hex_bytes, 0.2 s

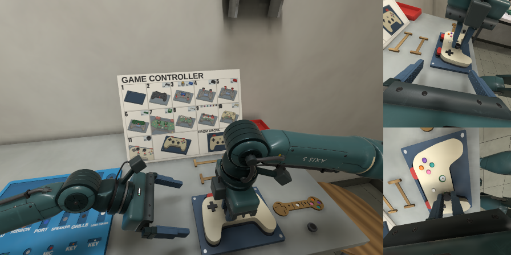R 86 391 213, 0 100 0, 17 0 -99, 19. L -29 385 221, 85 50 14, 16 0 -99, 110. Base. Head 0 36. Camera 448, 0 58 81, 100 0 0

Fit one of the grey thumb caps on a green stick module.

7F37FD815800800800E5080080080080080080000A800800800800800
